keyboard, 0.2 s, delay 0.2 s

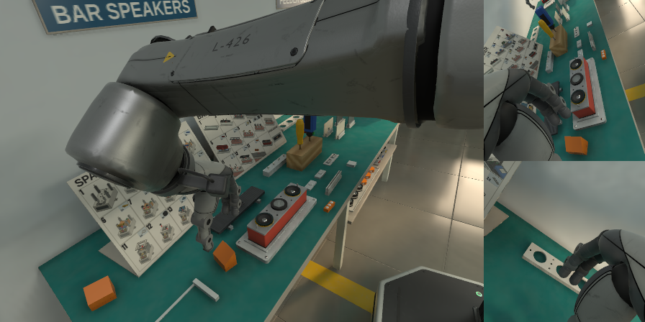R 341 374 1234, -2 100 2, -76 -2 66, 70, tips 12 8 134, 26 94 135, 7 94 135, -11 44 71. L -67 291 314, 0 100 1, -33 1 -94, 65, tips 12 -11 134, 26 -91 136, 7 -91 135, -11 -43 71. Base. Camera 565, -5 49 87, 99 11 0

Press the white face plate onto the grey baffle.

R> d1 f2 w3 L> d1 r1 w3 B 6 -8 0.4
